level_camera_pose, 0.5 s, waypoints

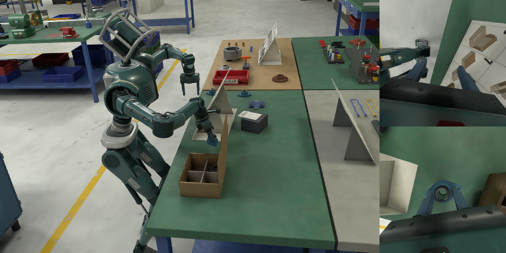R 37 897 1596, 30 95 8, 26 0 -96, 45. L -59 825 2028, 0 100 0, 99 0 -13, 75. Base. Camera 986, -4 46 89, 100 8 0
R509724649530595508526500404045 L485706757500600500599500487075 B500500500

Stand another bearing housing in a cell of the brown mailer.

R500715633531595503511500401035
